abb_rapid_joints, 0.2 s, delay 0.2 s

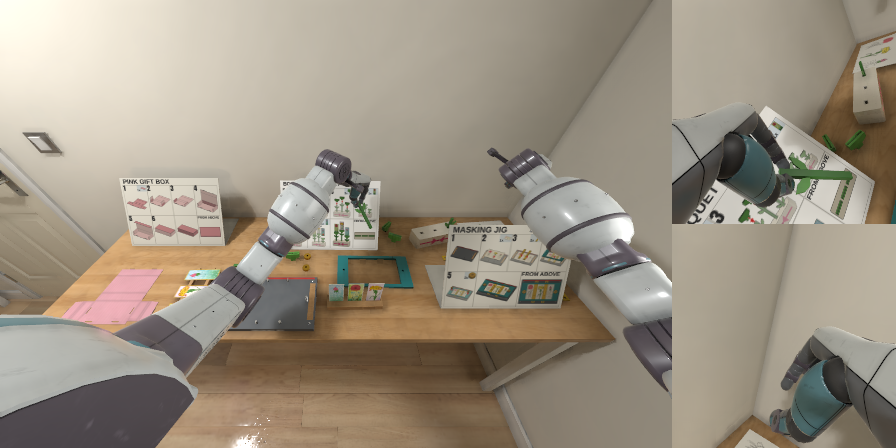R joints 69 31 -51 70 0 -69 89, 990 -357 335, 55 -9 -83, 53 -73 43, 17, tips 21 32 153, 23 84 155, 9 54 93. L joints 46 21 -20 92 28 -77 1, 817 180 231, 13 2 -99, -94 33 -12, 0, tips 21 -47 153, 24 -73 154, 9 -55 79. Torso joints 564. Base. Head 19 42. Camera 113 28 752, 71 24 -66, 33 -95 0
T_ROB_R: MoveAbsJ [69.1,31.3,-50.6,69.8,0.2,-68.9,88.7], vmax, fine, tool0;
T_ROB_R: g_MoveTo 17.2;
T_ROB_R: Set_thumb [21.3,31.5,153.2];
T_ROB_R: Set_index [22.6,84.3,154.8];
T_ROB_R: Set_middle [8.9,54.0,92.6];
T_ROB_L: MoveAbsJ [46.1,20.7,-20.3,91.5,28.1,-76.7,1.3], vmax, fine, tool0;
T_ROB_L: g_MoveTo 0.0;
T_ROB_L: Set_thumb [21.2,-46.6,152.6];
T_ROB_L: Set_index [24.1,-73.4,154.3];
T_ROB_L: Set_middle [9.0,-55.0,78.9];
Set_torso [564.2];
Set_base [0.0,0.0,0.0];
Set_head [19.1,41.6];

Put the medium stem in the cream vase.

T_ROB_R: g_MoveTo 17.1;
T_ROB_R: Set_thumb [21.5,31.5,153.2];
T_ROB_R: Set_index [22.5,84.0,154.8];
T_ROB_R: Set_middle [8.8,54.1,92.8];
T_ROB_L: MoveAbsJ [50.8,15.4,-31.1,87.3,19.6,-70.8,-5.3], vmax, fine, tool0;
T_ROB_L: g_MoveTo 0.3;
T_ROB_L: Set_thumb [22.3,-58.4,149.0];
T_ROB_L: Set_index [26.0,-61.5,150.3];
T_ROB_L: Set_middle [9.0,-55.0,78.8];
Set_base [0.0,-0.1,0.0];
